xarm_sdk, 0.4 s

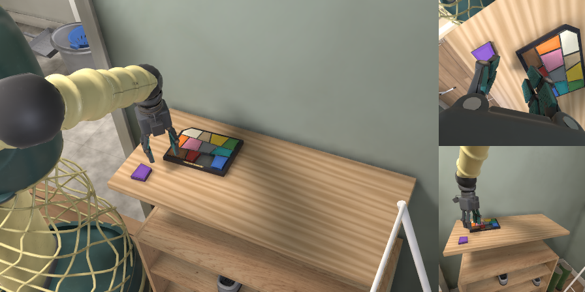R 508 -59 76, 1 0 -100, 92 40 1, 57. Base. Camera 840 -1040 1076, -12 70 -71, 99 8 -10
arm.set_servo_cartesian([508.3, -58.9, 76.3, 179.7, 0.1, 113.5])
arm.set_gripper_position(430)
base.move(0.0, 0.0, 0.0)

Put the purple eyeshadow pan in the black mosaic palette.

arm.set_servo_cartesian([485.7, -67.4, 72.6, 179.9, -0.3, 97.1])
base.move(0.2, 0.0, 0.0)
